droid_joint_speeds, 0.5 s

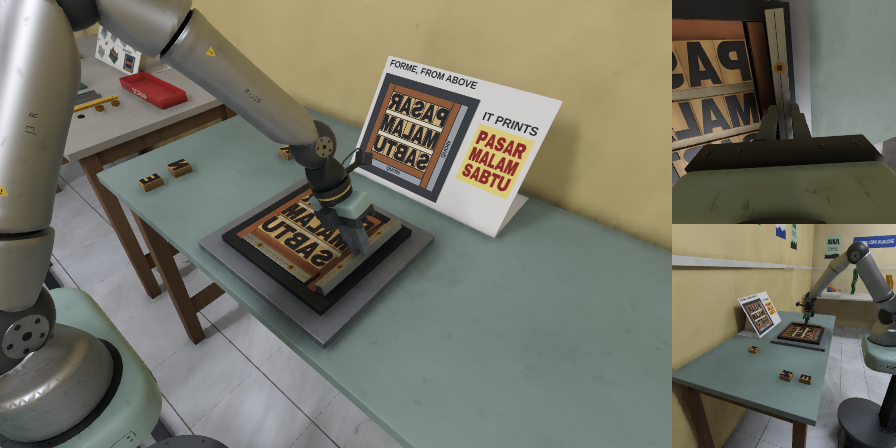R joints -22 33 -37 114 2 26 -11, 533 -141 67, 16 -34 -93, -1 -94 34, 20. Torso joints 485. Base. Camera 112 -468 587, 56 51 -66, 67 -74 -1

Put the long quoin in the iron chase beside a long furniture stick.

[-0.02, 0.00, -0.02, 0.03, -0.01, 0.00, 0.02, 0.92, 0.000, 0.000, 0.000, 0.000]
